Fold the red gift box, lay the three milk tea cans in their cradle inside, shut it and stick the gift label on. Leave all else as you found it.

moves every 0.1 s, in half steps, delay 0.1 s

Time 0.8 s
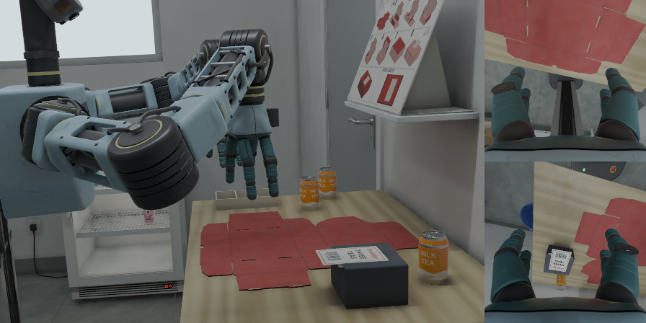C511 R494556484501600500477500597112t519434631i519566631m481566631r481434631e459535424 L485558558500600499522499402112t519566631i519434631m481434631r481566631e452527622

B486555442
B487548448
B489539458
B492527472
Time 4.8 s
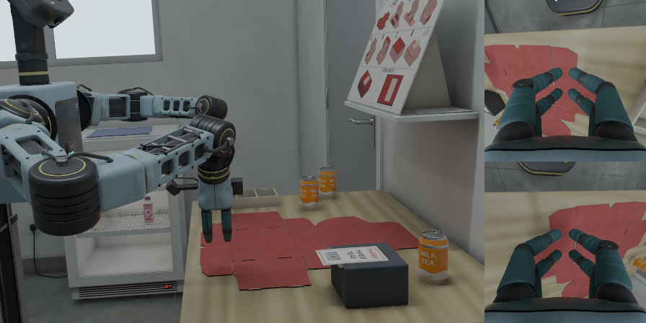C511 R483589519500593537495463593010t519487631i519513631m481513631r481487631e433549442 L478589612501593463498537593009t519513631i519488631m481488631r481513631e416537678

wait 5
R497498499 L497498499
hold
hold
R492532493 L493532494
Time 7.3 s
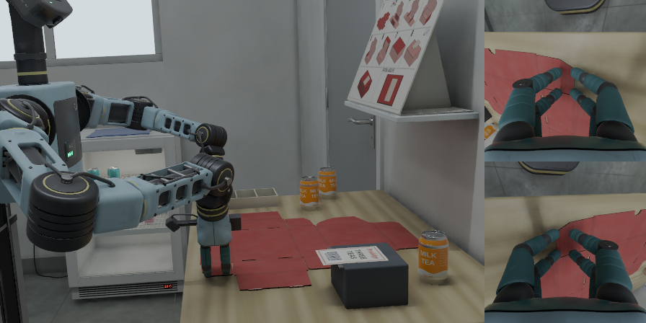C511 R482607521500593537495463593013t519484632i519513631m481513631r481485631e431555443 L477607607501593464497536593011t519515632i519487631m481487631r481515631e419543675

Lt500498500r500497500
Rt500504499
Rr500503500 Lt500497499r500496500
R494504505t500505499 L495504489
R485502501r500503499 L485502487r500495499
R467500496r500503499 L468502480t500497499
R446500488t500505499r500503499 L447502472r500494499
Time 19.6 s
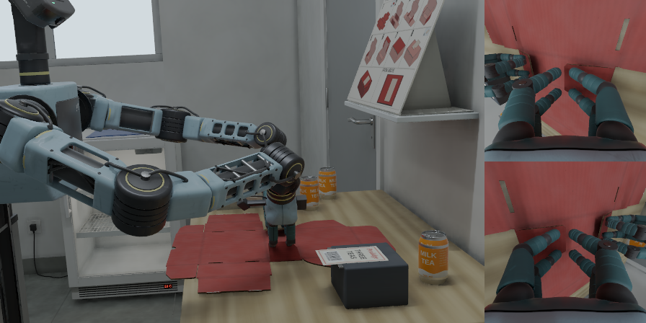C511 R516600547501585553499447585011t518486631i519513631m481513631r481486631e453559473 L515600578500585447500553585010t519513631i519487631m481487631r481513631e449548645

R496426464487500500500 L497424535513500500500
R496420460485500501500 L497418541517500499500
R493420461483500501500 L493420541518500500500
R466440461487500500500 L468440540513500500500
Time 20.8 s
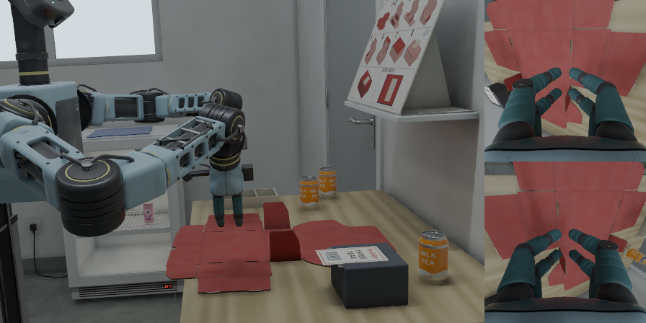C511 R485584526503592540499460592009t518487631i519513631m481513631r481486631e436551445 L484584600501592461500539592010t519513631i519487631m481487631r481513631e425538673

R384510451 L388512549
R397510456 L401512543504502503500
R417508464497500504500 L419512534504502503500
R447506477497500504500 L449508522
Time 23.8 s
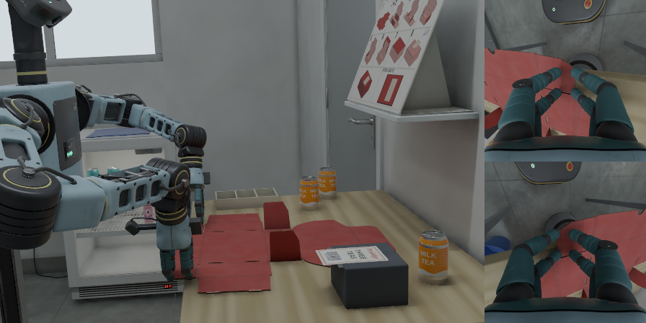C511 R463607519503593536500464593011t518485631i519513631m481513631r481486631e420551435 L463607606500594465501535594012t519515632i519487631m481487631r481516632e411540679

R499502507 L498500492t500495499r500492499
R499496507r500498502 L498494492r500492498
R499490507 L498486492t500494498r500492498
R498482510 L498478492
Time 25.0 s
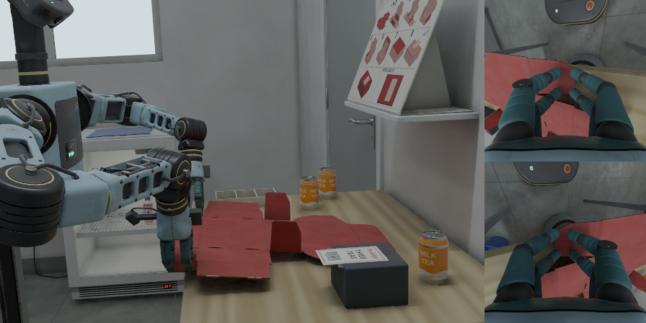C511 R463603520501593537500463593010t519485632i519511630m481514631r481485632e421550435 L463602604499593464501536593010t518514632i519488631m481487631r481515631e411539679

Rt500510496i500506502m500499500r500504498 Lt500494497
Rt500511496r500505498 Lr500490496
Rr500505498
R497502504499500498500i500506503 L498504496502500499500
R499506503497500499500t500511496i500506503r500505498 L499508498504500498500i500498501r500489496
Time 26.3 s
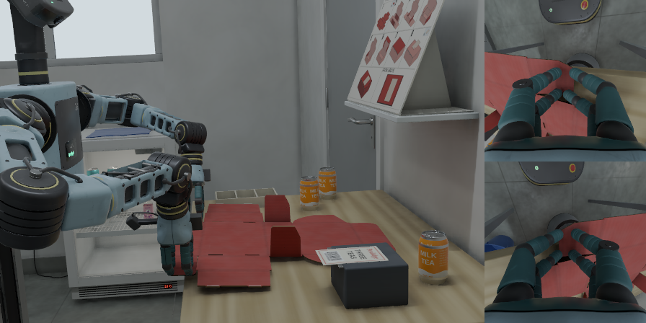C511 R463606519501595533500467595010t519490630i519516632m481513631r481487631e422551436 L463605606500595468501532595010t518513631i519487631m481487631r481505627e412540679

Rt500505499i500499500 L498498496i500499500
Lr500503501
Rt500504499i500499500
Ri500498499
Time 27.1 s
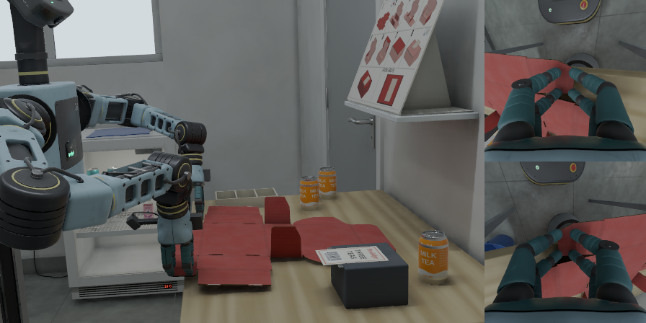C511 R463606519501595531500469595010t519488631i519514631m481513631r481487631e423552437 L463605605499595470501530595010t519512630i519486631m481487631r481513631e413540678

R499502503484500499500t500503499 L497502499515500499500
R499502503487500500500 L497502499513500500500i500501500
R499500503491502500500 Lt500497499
L496498497504500498500
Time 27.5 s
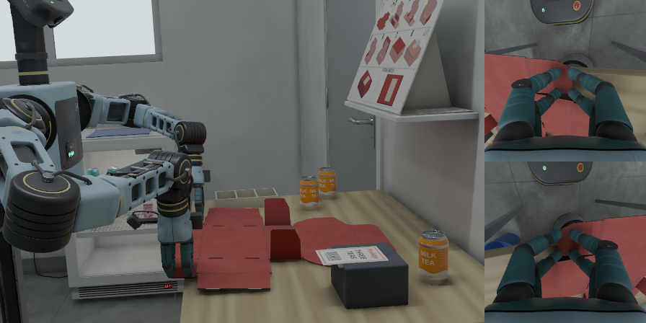C511 R463606519501597524500476597009t519488631i519513631m481513631r481487631e425553439 L463606606499597477501523597008t518510631i519486631m481487631r481513631e415541677

Rt500503499 L496498497502500499500t500498499
Lt501499499
R498498501500500500500
Lt500499499
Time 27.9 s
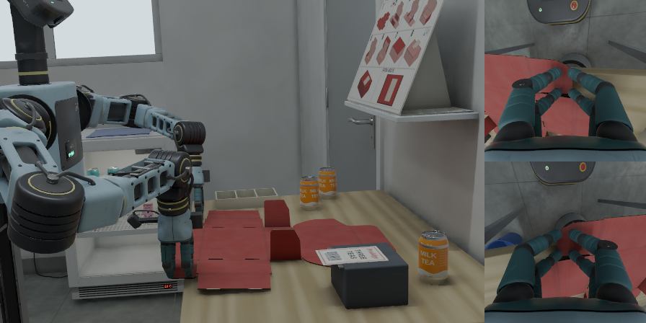C511 R463607519501597522500478597009t519488631i519512631m481513631r481487631e426554439 L463606606500598479501521598008t519511631i519487631m481487631r481513631e416541677

Ri500501500
hold
Rt500502500 Lt500499500
R498500501498500501500 L499500498502500499500
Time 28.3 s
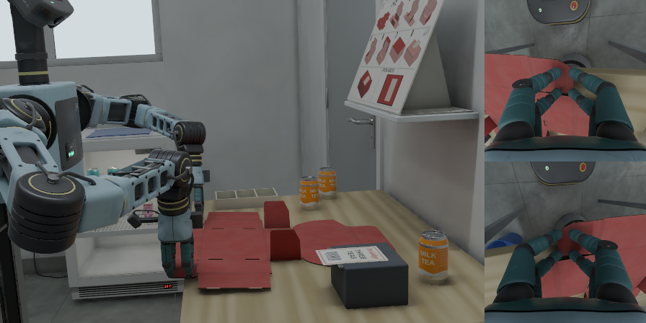C511 R463606519501597522500478597009t519488631i519513631m481513631r481487631e426554439 L463606606499598479502521598009t518512631i519487631m481487631r481513631e416541677

R497498504489500501500t500501500 L500500496511500499500
R496498506478500500500 L501500493521500499500
R497498508469500499500 L500500491530500499500
R498498510467500500500 L499500489533500500500
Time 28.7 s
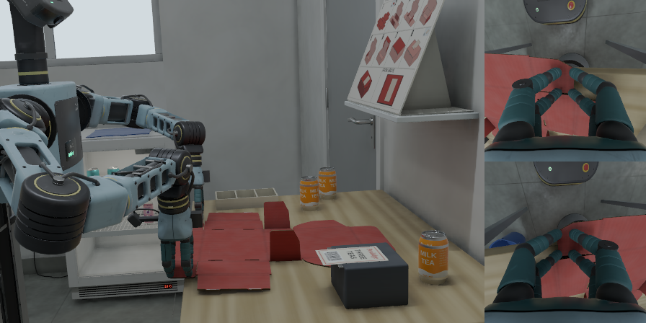C511 R463606520501599515500485599010t519488631i519513631m481513631r481487631e431556443 L463606605500599486502514599010t519513631i519487631m481487631r481513631e421542675

R500498509473500499500t500501499 L498498492528500498500
R499496507t500499500 L499496494517500499500t500501500
R497494504498500501500t500498500 L498494496502500499500
R496492502511500499500 L496492497487500502500
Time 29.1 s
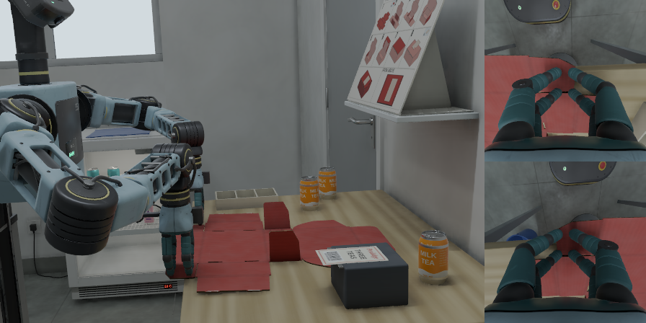C511 R463606521501600501500499600009t519488631i519513631m481513631r481487631e436558448 L463606604500600500502500600009t519512631i519487631m481487631r481513631e426543671

R498488501524500500500 L497490499476500500500
R499486498530500499500 L498486501470500501500
R499484498535500499500 L499484503465500501500
R499486498535500499500 L497484504467498500500
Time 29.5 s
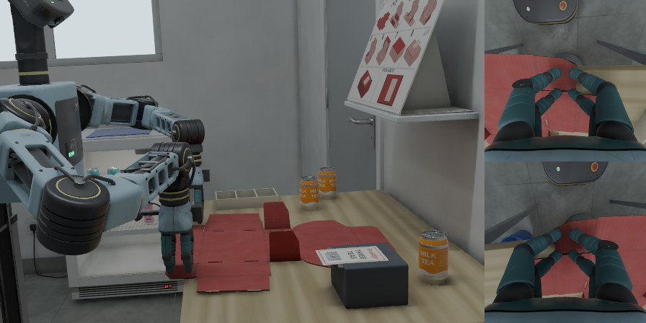C511 R463604521501599514500486599010t519487631i519513631m481513631r481487631e431555443 L463604604499599487502513599009t519513631i519487631m481487631r481513631e420541675

R499490498526500499500 L499488503475498499500
hold
hold
R500498500
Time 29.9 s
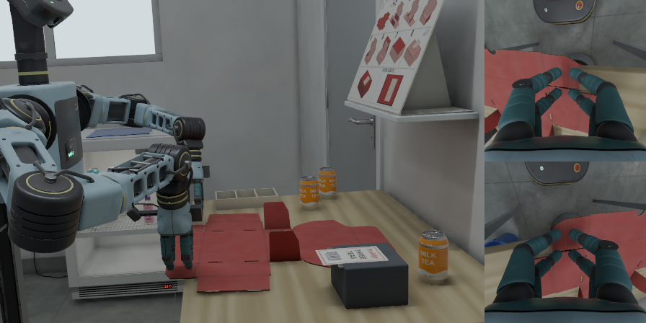C511 R463603521502596527500473596010t519487631i519513631m481513631r481487631e426553439 L463603604500597474501526597009t519513631i519487631m481487631r481513631e415541677

hold
L497500499
R498500487506500499500 L500502509494502501500
R502502468518502500500 L508508527483502501500
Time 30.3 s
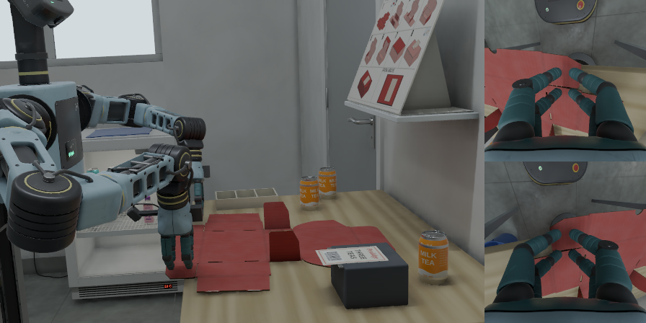C511 R463603521502596528500472596010t519487631i519513631m481513631r481487631e426553439 L463603604500596473501527596009t519513631i519487631m481487631r481513631e415541678

R505508460520502500500 L512516534479502501500
R502520468515502499500 L508524527
R501524484 L504528514493500499500
R500524496 L500524504
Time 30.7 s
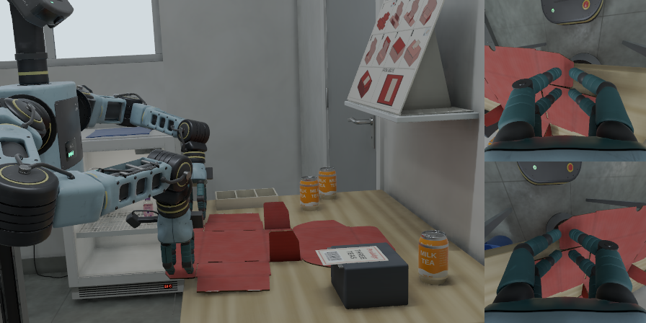C511 R464605516502593537501463593010t519487631i519513631m481513631r481487631e418549434 L465605608499593464502536593009t519513631i519487631m481487631r481513631e410540679

R499516503 L499516498
R497508508 L497506495
R496502511 L498502490
R497500512 L498502486
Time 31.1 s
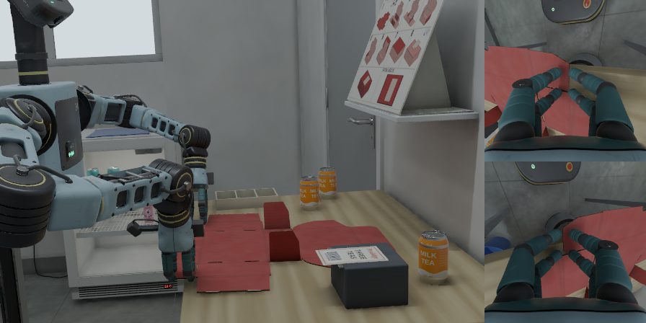C511 R464607517502593537501463593010t519487631i519513631m481513631r481487631e419550434 L465608608499593464502536593009t519512631i519487631m481487631r481513630e410541679

R498500510 L498502487t500501501r500501501
Rr500500501
R499500503
hold
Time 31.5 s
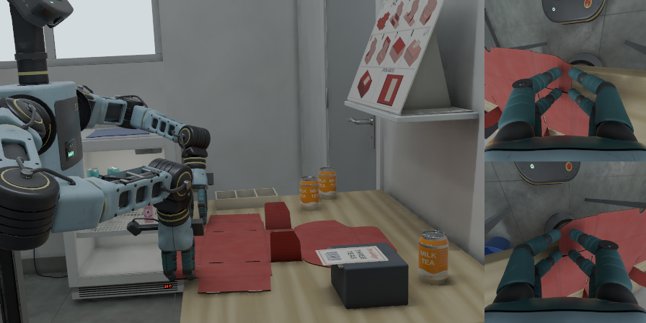C511 R464607518502593537501463593011t519487631i519513631m481513631r481487631e419551435 L465608607499593464502536593009t519512631i519487631m481487631r481513631e411541679

hold
R499500503t500501501 L498502496
L497502495t500501501
R499498503r500499500 L497500495r500501501
R499494503 L499496494t500501500
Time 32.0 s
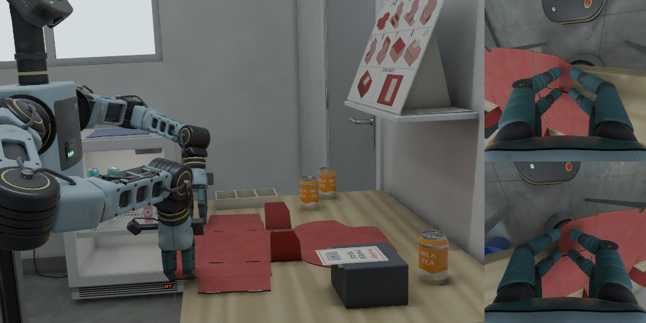C511 R464607518502593537501463593011t519486632i519513631m481513631r481487631e419551435 L465608606499593464502536593010t519513632i519487631m481487631r481514631e411541679

R500490504t500501499 L499492494t500501500
R500486504 L498488496
R498482505 L497484495r500499500
R496480506t500502499 L497480495t500499500
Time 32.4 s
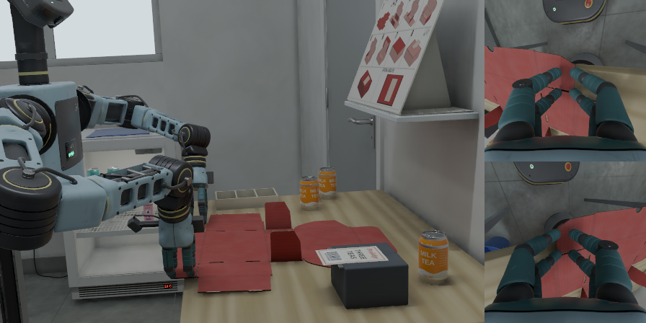C511 R464606519502593537501463593011t519486631i519513631m481513631r481486631e420551435 L465607606499593464502536593011t519514632i519487631m481487631r481515632e412541679

R497478508 L498478492r500498499
R498478510r500501500 L498478490t500498499r500497499
R500484509t500505499 L498484492t500497498r500496498e506490499
Rt500506498 Lt500494498r500498499
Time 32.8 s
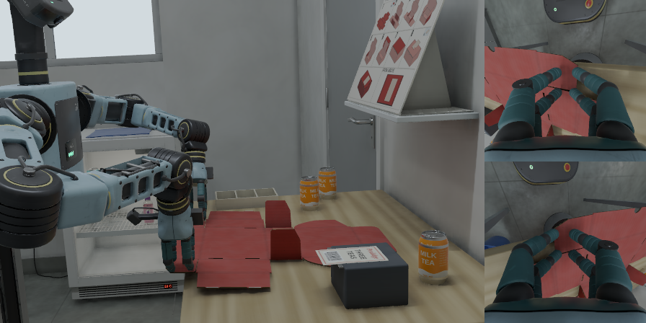C511 R464602520502593537501463593014t519483632i519513631m481513631r481487631e421550435 L465603605499593464502536593015t519518633i519487631m481487631r481514632e412541679

Rt500508498 Lt500492498
Lt500491497
Rt500507498 L498498496t500492497
Lt500492497
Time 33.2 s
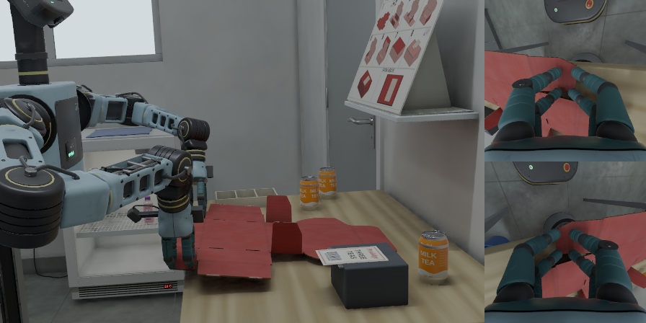C511 R464602520502593537501463593012t519486632i519513631m481513631r481487631e421550436 L465603605499593464502536593013t519516632i519487631m481487631r481513631e412539679

Rt500507498 Lt500492497
R497502499 L497504499t500491497
R497510495t500508497 L499510503
R496516491 L499518507t500490497
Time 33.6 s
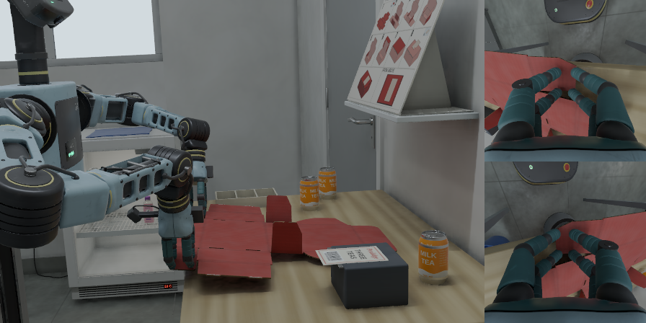C511 R464602520502593537501463593011t519486632i519513631m481513631r481487631e421550435 L465603605499593464502536593012t519515631i519486631m481487631r481513631e412540679

R497520488 L499520512
R496520486i500499500 L500520513i500501500
R498518486 L498518514
R499514485t499502499 L498512514
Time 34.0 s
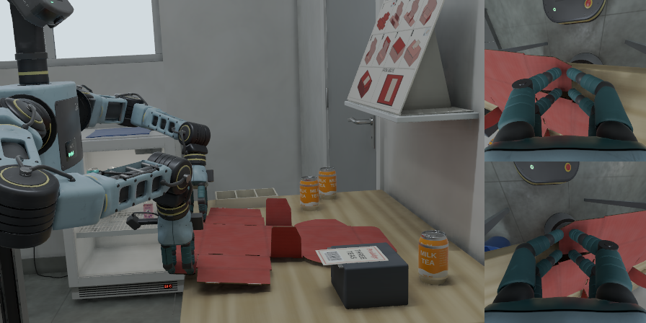C511 R464605518502593537501463593006t519491630i519513631m481513631r481487631e419550434 L465606607499593464502536593005t519508630i519487631m481487631r481513631e411540679

R499508485 L498506514t500499499
R500500487t500497501 L500492500504500500500t500504501
R498492492t501495502 L504470476513500498500t500506502
R498490496 L511462439529500500500t500505502
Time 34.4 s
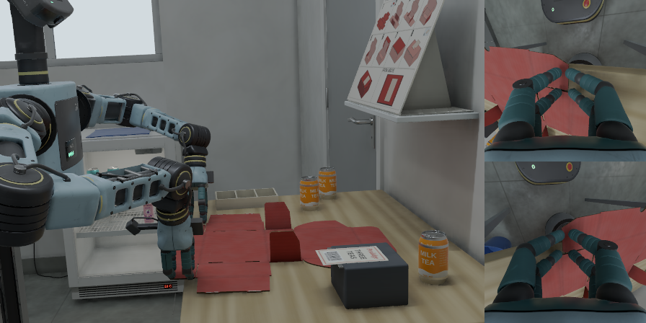C511 R464606516502593537501463593007t518490630i519513631m481513631r481487631e418549434 L465606607499594466502534594006t519510630i519487631m481487631r481513631e412540679

Rt500497501 L518472407546500498500t500503501
L523486385555500498500
L523498376554500497500e666510364
L516506384540500496500
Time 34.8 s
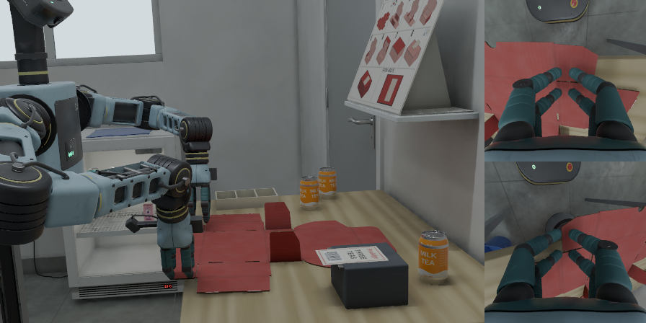C511 R464605515502593537501463593009t518487631i519513631m481513631r481487631e418549434 L469603591499600492502508600009t519513631i519487631m481487631r481513631e436543664

Ri500501500 L506514402
L498520430510500498500
R496498502 L495526461
L495526485
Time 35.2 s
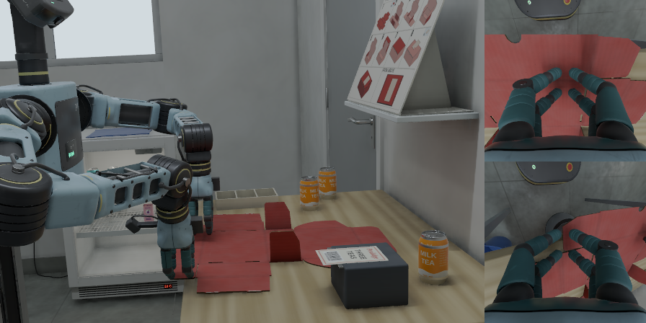C511 R464605515502593537501463593010t518487631i519513631m481513631r481487631e417548434 L470606578500600504502497600009t519513631i519487631m481487631r481513631e447544649

L496526497
L496520502
Lm500499500
Li500499500
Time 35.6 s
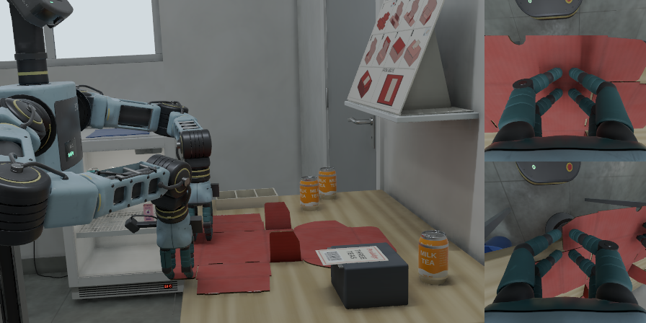C511 R464605515502593537501463593010t518487631i519513631m481513631r481487631e417548433 L470608577500600503502497600008t519513631i519488631m481488631r481513631e448546649

hold
Li500498501m500498501
Lm500498501
Lt500501501r500501501
Li500498502m500497502
Li500497502
R502498504
hold
Lt500502501m500496502
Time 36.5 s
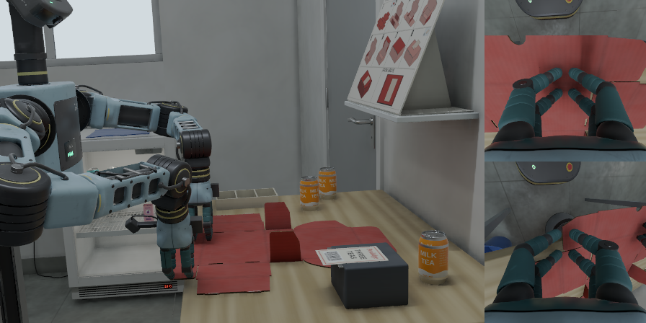C511 R464605515502593537501463593010t518487631i519513631m481513631r481487631e418549434 L470608577500600503502497600008t519512631i519488631m481488631r481512631e447546649

R499500503
Li500496502
Lr500502501
R499500503 Lm500495502
R498506505
R499512507 Li500495502
R500514509 Lm500494502
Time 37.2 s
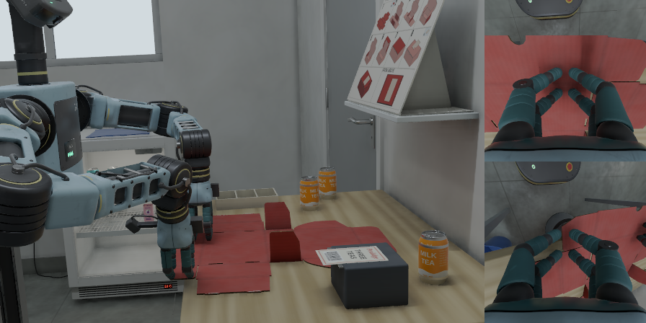C511 R464605516502593537501463593010t518487631i519513631m481513631r481487631e418549434 L470608577500600503502497600008t519512631i519488631m481488631r481512631e447546649

R500510509 Lt500503500r500502500
R499506512
R501502515 Li500494502r500503500
R500502518r500499500 Lm500494502
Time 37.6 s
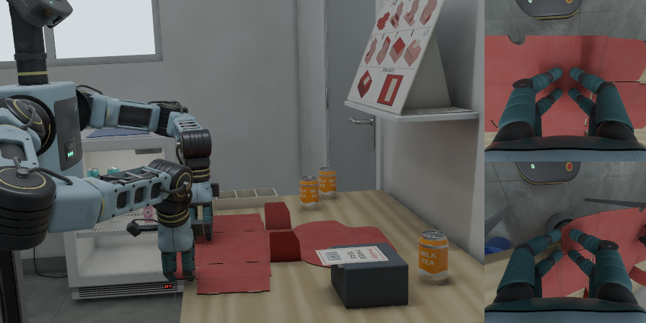C511 R464607517502593537501463593010t518487631i519513631m481513631r481488631e419551435 L470608577500600503502497600010t519514631i519488631m481488631r481513631e447546649

R500500518 Lm500493502
R499500516r500498501 Li500498501m500498501r500499500
R501500515 Lt500494498i500507497m500507497r500491497
R500498513t500503499 Lt500489495i500515493m500515493r500483493
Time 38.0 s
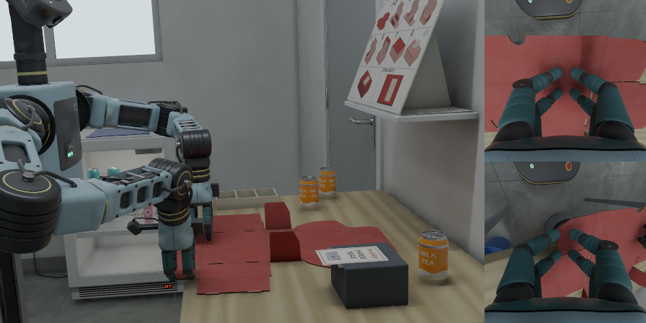C511 R464607519502593537501463593013t518485632i519513631m481513631r481486631e420552436 L470608577500600503502497600010t519515631i519488631m481488631r481515631e447546649

R501494511 Lt500485494i500520490m500520490r500479490
R500488509r500502500 Lt500490496i500514493m500514493r500486493
R499482507t500504499 Lt500495499i500508497m500510496r500490496
R500474509r500503499 Lt500497500i500504499m500506498r500493498
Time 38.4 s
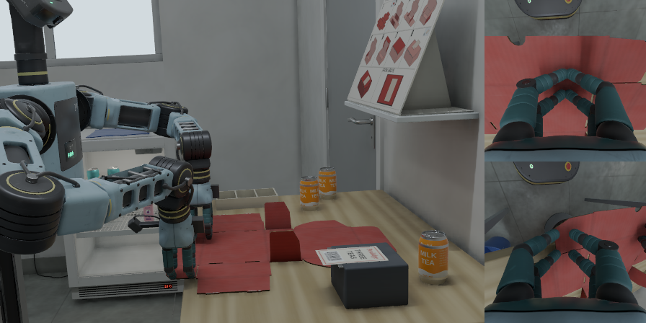C511 R464606520502593537501463593013t518484632i519513631m481513631r481485632e421552436 L470609577500600503502497600000t519508628i519496627m481495628r481506628e447546649

R498472510t500505499e509488500 Lt500499500i500502499m500503499r500496499
R498478510t500506499r500504499 Lt500500501i500499500m500501500r500498500
Lt500501501i500498501m500499501r500500501
Rt500507498r500504498 Lt500502501i500497501m500498501r500502501
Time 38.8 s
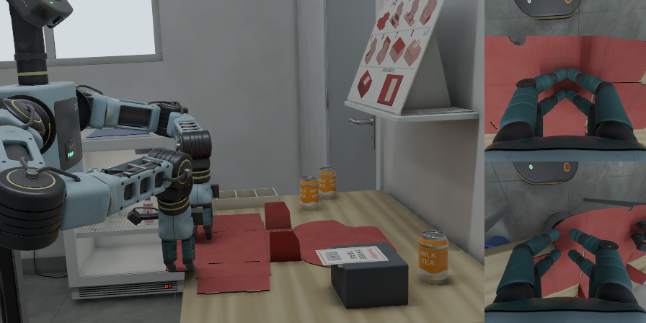C511 R464602520502593537501463593012t518485632i519513631m481513631r481485632e422550436 L470609577500600503502497600000t519508629i519494628m481494628r481507629e447546649

Rr500504498 Lt500502501i500497501m500497501
Lt500502501i500496501m500496501r500503501
Rr500503499 Lt500502501r500503501
R501490511 Lt500503502i500496502m500496502
